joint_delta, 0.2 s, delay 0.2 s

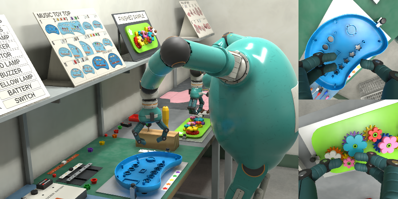R joints 77 77 -91 132 75 -67 -6, 311 -248 68, 0 1 -100, 16 99 1, 22, tips 0 -21 130, 12 19 130, -12 19 131. L joints 109 102 -125 136 -95 60 -90, 277 361 123, 0 0 -100, -78 -63 0, 44, tips 0 31 129, 12 -30 130, -12 -30 131. Torso joints 485. Base. Camera -385 1658 677, 44 -86 -25, -89 -45 -3

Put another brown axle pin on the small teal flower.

R432648512393574574517500t500499499i500500500m500500500 L500499500500500500501499t500499500i500501500m500501500
